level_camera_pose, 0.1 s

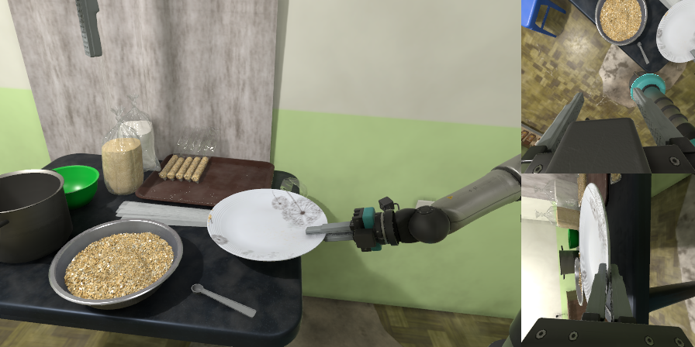R 137 443 570, -84 41 35, 39 91 -15, 6. L -188 41 290, 0 100 0, 77 0 64, 80. Camera 510, 2 47 88, 100 -5 0
R534611393416541535539591485006 L453510323500600500577500564080

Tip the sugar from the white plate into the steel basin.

R531604393415543531541590489000
